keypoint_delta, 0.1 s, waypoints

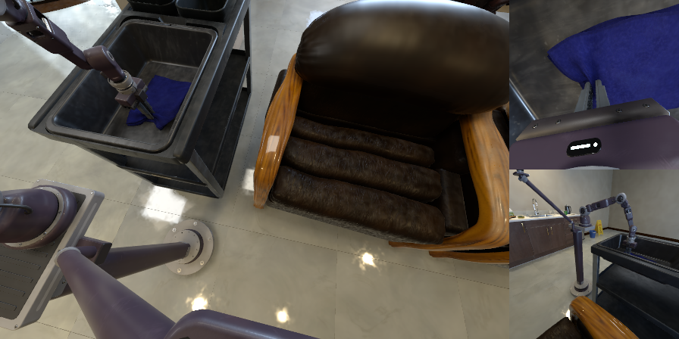R -455 606 495, 0 100 0, 25 0 97, 10. Camera 1360, 0 93 36, 100 0 0

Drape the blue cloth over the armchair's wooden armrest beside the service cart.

R500484501502499503499500493
